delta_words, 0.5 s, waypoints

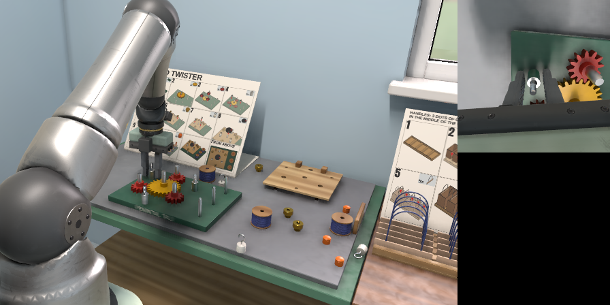R -193 491 1037, 0 100 -1, 96 0 -28, 26. Base. Camera 539, 2 38 93, 100 -5 0

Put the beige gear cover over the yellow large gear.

R right 7 up 47 away 2 tipaway 0 open 1 B500500500
